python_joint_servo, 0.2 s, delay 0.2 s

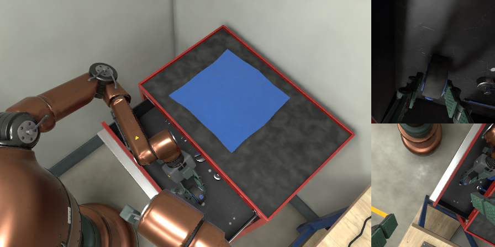R joints 120 42 -82 76 -60 98 -119, 510 7 443, 0 0 -100, 0 100 0, 138. L joints 25 58 -38 127 48 -63 19, 561 200 50, 43 -38 -82, 66 75 0, 43. Torso joints 394. Camera 539 -53 1177, -3 43 -90, 100 7 0
right.servo_j([2.102, 0.735, -1.438, 1.330, -1.048, 1.718, -2.078])
right.gripper.move(0.138)
left.servo_j([0.433, 1.009, -0.655, 2.217, 0.832, -1.105, 0.332])
left.gripper.move(0.043)
torso.move(0.394)

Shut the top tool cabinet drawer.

left.servo_j([0.446, 1.023, -0.643, 2.237, 0.854, -1.123, 0.343])
left.gripper.move(0.048)
